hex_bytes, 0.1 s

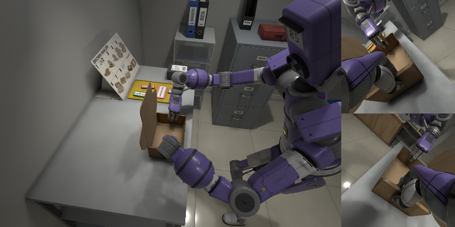R 54 748 709, -11 99 1, -12 0 -99, 3, tips 15 36 124, 22 54 126, 3 54 125, -12 54 122. L 27 749 483, -10 99 2, -13 0 -99, 3, tips 15 -38 123, 17 -56 125, 4 -57 125, -12 -57 121. Base. Camera 805, 3 71 70, 100 -4 0

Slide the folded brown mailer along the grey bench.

800800800800800800FFF800800800800800800800800800800800800800800800800800800FFF8008008008008008008008008008008008008007F4807
